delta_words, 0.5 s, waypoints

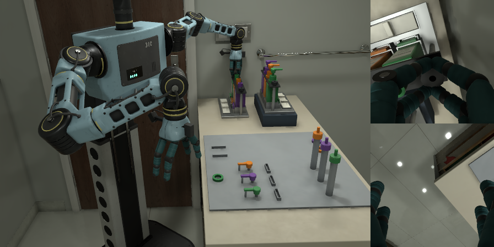R -40 472 767, 0 100 0, 63 0 78, 112, tips 19 -66 131, 19 66 131, -19 66 131, -19 -66 131. L 257 559 1821, 0 100 0, 31 0 95, 0, tips 20 6 130, 19 -7 130, -19 -5 129, -19 3 129. Base. Camera 720, -2 43 90, 100 4 0

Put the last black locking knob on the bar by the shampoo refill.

R right 0 tipaway 0 L right 0 tipaway 0 open 18t499512501i500490502m500487502r500516503 B500500500
